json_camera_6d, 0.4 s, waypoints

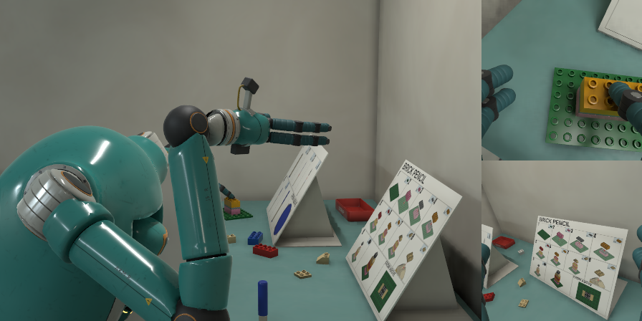R 91 -62 1155, 75 -5 66, 65 24 -72, 126, tips 0 -75 146, 12 74 147, -12 74 147. L -57 112 2194, 70 57 43, 45 11 -89, 85, tips 0 52 145, 12 -51 147, -12 -50 147. Base. Camera 548, -1 -99 -17
{"right": {"position": [0.091, -0.062, 1.155], "rotation": [0.120, -0.970, -0.213, 0.650, 0.239, -0.721], "gripper": 0.126, "thumb": [0.000, -0.075, 0.146], "index": [0.012, 0.074, 0.147], "middle": [-0.012, 0.074, 0.147]}, "left": {"position": [-0.057, 0.112, 2.194], "rotation": [0.551, -0.816, 0.175, 0.447, 0.111, -0.888], "gripper": 0.085, "thumb": [0.000, 0.052, 0.145], "index": [0.012, -0.051, 0.147], "middle": [-0.012, -0.050, 0.147]}, "base": [0.000, 0.000, 0.000]}

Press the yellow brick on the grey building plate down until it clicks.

{"right": {"position": [0.092, -0.063, 1.156], "rotation": [0.120, -0.970, -0.212, 0.650, 0.238, -0.722], "gripper": 0.126, "thumb": [0.000, -0.075, 0.146], "index": [0.012, 0.074, 0.147], "middle": [-0.012, 0.074, 0.147]}, "left": {"position": [-0.056, 0.107, 2.193], "rotation": [0.574, -0.804, 0.154, 0.445, 0.148, -0.883], "gripper": 0.088, "thumb": [0.000, 0.054, 0.146], "index": [0.012, -0.051, 0.147], "middle": [-0.012, -0.051, 0.146]}, "base": [0.000, 0.000, 0.000]}
